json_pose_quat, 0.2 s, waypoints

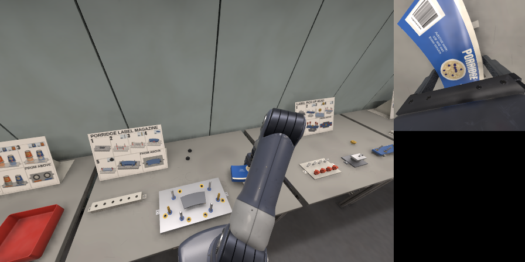R 408 -317 903, 0 0 -100, -100 0 0, 108. Base. Head -14 39. Camera 24 131 1623, 75 -19 -63, -25 -97 0
{"arm": {"position": [0.408, -0.317, 0.903], "rotation": [0.001, -0.706, 0.708, -0.001], "gripper": 0.108}, "base": [0.000, 0.000, 0.000], "head": [-0.250, 0.680]}

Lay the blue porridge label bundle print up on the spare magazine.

{"arm": {"position": [0.408, -0.317, 0.890], "rotation": [0.002, -0.705, 0.709, -0.001]}, "head": [-0.257, 0.680]}
